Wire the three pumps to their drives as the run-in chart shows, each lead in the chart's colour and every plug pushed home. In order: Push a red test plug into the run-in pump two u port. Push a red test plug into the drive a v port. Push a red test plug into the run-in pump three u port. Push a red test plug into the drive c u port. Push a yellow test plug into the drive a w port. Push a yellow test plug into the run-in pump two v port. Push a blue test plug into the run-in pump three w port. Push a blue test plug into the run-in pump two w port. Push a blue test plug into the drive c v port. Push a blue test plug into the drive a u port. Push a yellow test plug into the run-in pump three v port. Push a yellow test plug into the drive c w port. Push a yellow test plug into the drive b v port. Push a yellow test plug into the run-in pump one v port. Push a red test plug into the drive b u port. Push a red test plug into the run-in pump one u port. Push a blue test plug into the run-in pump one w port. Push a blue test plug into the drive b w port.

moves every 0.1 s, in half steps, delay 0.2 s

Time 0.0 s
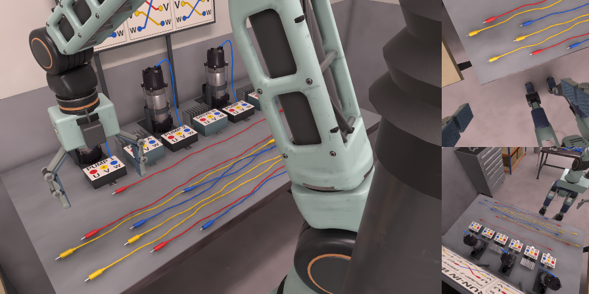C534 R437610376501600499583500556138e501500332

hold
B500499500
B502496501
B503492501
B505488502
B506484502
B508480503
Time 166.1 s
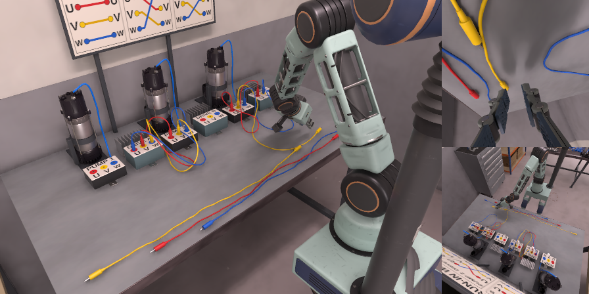C534 R573665519545568558423496564025e547547425

hold
hold
R513504515
R527508529499498498500
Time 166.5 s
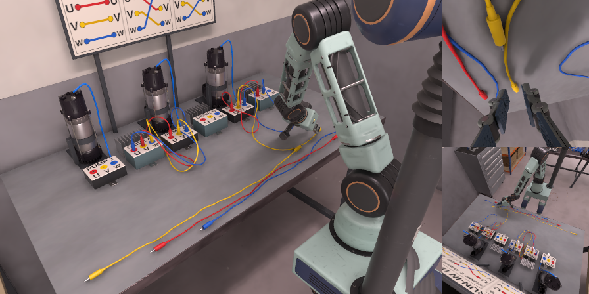C534 R576667517546567559422499562025e546548426

R539518542499496498500
R540526544500494500500
R527528531
R511522513
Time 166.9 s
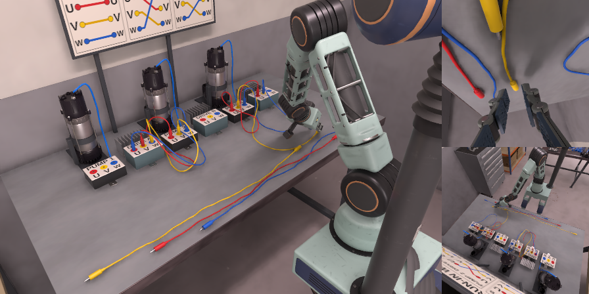C534 R581669522546566559421500562025e546550431

R501514502
R500510500
hold
hold
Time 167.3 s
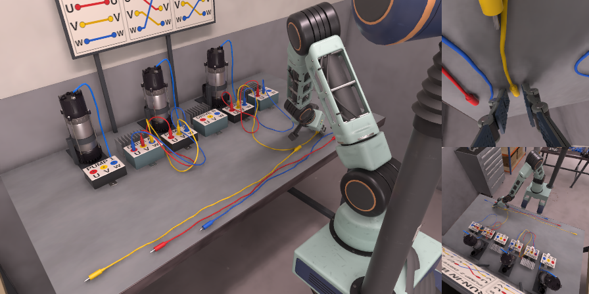C534 R585674526545567560420500560025e545554437

R500506500498500501475
hold
hold
hold
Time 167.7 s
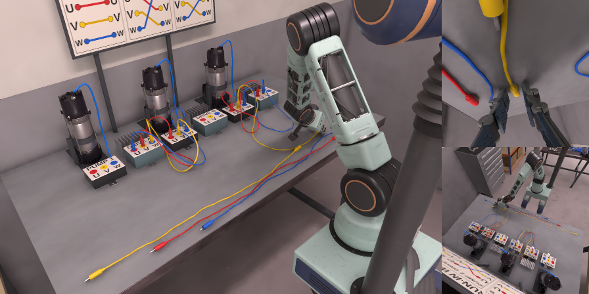C534 R585674526545566560420500560024e545554437

hold
hold
hold
hold
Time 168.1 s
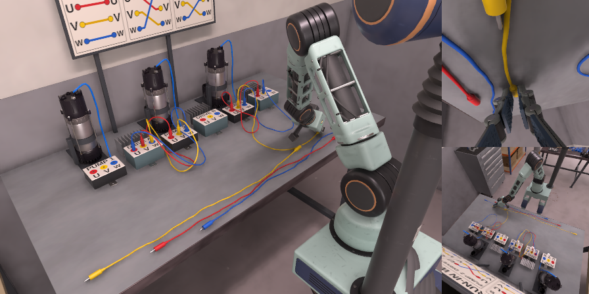C534 R586675526545566560420500561011e545554437

R491478510499500504500
R485448518501504508500
R486428526502516518500e545466470
R482426534504526530500e566466478
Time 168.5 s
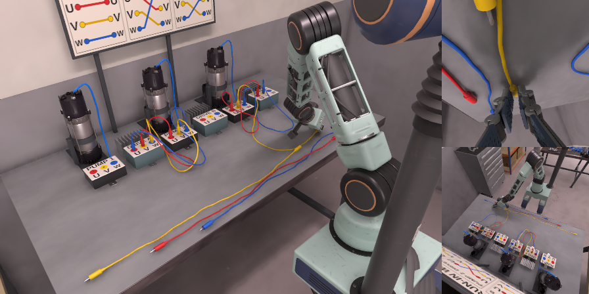C534 R584671527544567559421499561011e546553436

R483430537504532537500
R480438541503532539500
R477450546503532541500
R475456553503534541500
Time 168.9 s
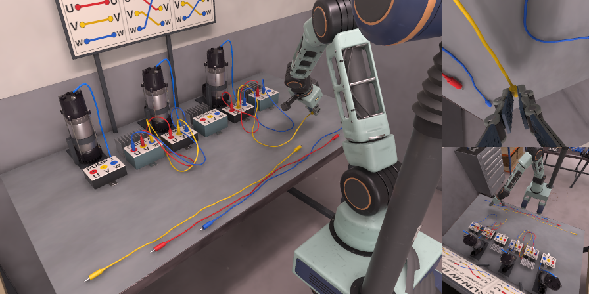C534 R580656535540575553437481575011e557547430

R474464555505534540500
R472470556505534540500
R472472556505534540500
R473474558505532540500
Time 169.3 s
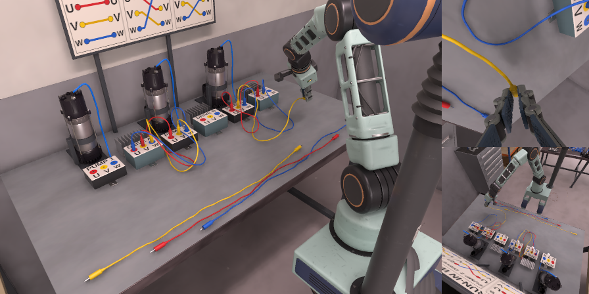C534 R575647546528584546466464587011e565548435

R473478558505532540500
R472482556505532540500
R472484554505532540500
R472484554505534540500
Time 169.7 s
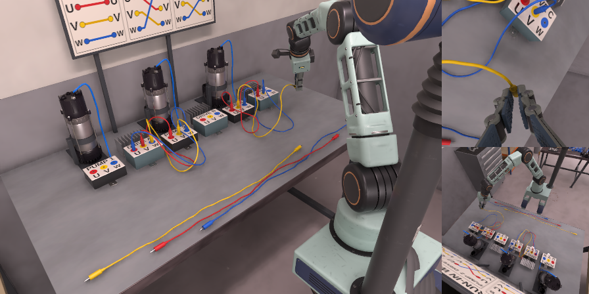C534 R569642558513589543501456590011e569553443

R472486554507534540500
R472490554507534540500
R474492553505532540500
R473492551505532540500
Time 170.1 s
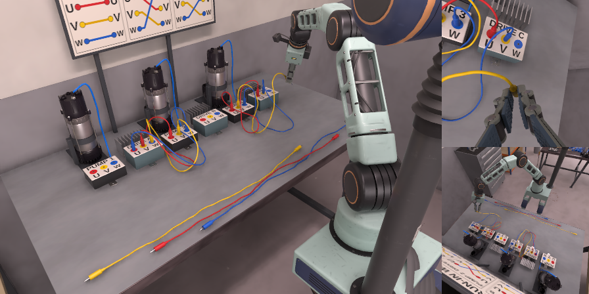C534 R562638570498589545537459583011e571560451

R472494549505534540500
R472496549506534538500
R472504549505534540500
R472512548505532540500
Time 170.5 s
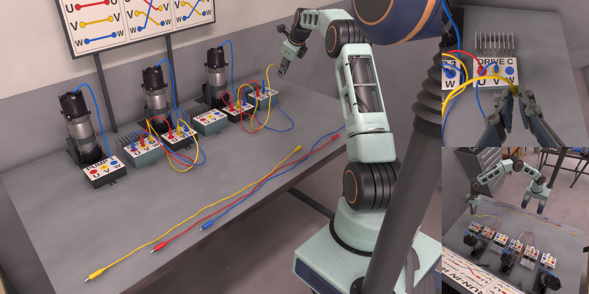C534 R557637581484585550567473569011e574567458

R472532543505532540500
R475554540506532536500
R484568527504520524500
R492566513503508509500
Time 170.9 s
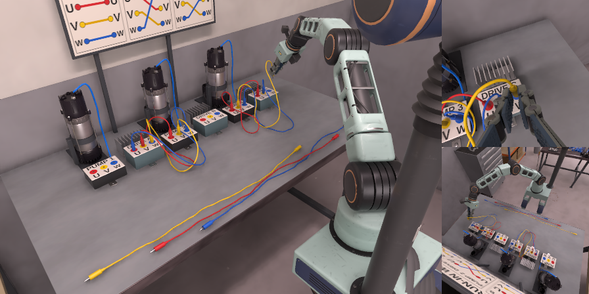C534 R550642591473577558587494549011e575574463

R499544503
R500518500500500500500
hold
hold
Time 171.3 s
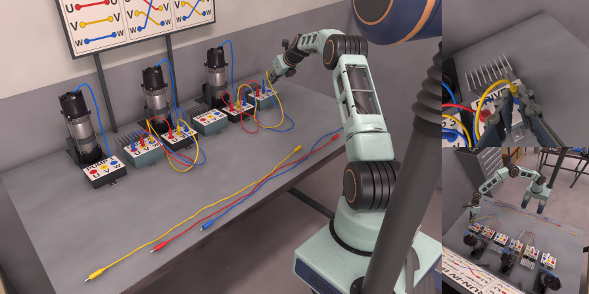C534 R549653594471574561590500543011e576579466

hold
hold
R497500499
hold
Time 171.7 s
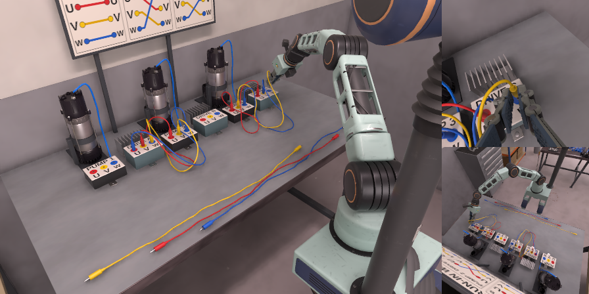C534 R549653594471574561590500543011e576579466

hold
hold
R500502500
R500506500502500499500
R502510499504500499500
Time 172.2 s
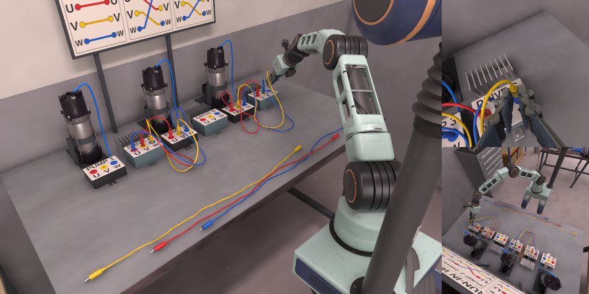C534 R549653594471574561590500543011e576579466

R500510500
R500510500
R500512500
R500512500
